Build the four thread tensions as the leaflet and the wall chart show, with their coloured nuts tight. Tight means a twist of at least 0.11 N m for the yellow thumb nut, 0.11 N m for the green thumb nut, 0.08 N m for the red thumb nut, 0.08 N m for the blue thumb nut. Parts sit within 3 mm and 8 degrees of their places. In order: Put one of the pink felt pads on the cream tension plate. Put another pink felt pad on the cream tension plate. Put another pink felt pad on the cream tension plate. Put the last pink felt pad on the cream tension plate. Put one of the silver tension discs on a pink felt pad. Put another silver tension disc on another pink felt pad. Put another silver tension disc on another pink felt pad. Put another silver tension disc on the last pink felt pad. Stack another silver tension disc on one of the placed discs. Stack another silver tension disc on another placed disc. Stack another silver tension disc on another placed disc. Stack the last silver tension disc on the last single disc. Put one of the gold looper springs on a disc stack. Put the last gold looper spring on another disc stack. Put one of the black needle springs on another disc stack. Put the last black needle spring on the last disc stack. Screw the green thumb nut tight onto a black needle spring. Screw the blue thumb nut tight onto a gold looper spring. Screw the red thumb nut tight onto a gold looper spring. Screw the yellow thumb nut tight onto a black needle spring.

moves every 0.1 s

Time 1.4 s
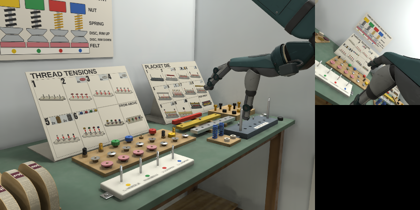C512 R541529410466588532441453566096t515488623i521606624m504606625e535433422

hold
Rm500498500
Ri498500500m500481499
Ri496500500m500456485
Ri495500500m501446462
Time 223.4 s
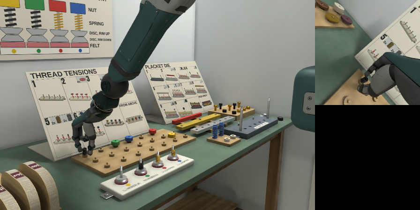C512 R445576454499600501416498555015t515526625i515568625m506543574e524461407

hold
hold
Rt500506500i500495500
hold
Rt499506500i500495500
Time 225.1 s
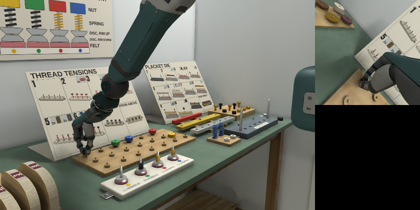C512 R445575454498600501416498555001t515535625i516559625m506544569e524460407

R500488499
R502483498
R508482490500499500500
R517483480
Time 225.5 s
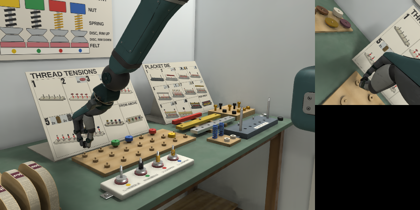C512 R446569452498600501416498554001t515535624i516559625m506544567e525454405

R524486470500498500500
R528488464499497499500
R529491462499497499500
R530494462500497499500
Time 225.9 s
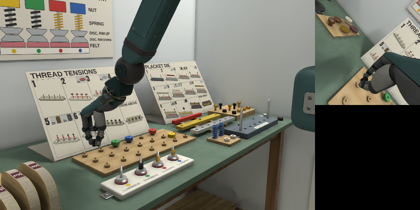C512 R458564438498600501414498551001t515535624i516559625m506544566e529440400

R532497462500496499500
R532498461500496499500
R530500462500496500500
R527502464499496500500
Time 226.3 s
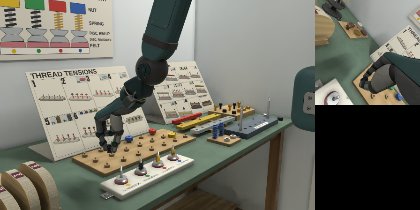C512 R471563422498600502411497546001t515535624i516559625m506544566e532431394

R522504469499497500500
R516505477499498499500
R508503486500498499500
R503501494500499500500
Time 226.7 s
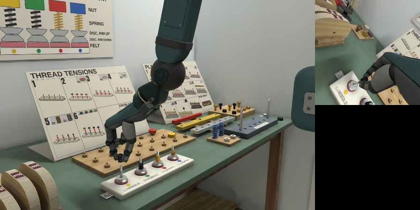C512 R478564412498600501410498543001t515535624i516559625m506544566e532429390

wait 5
R500500500
hold
hold
R500501500
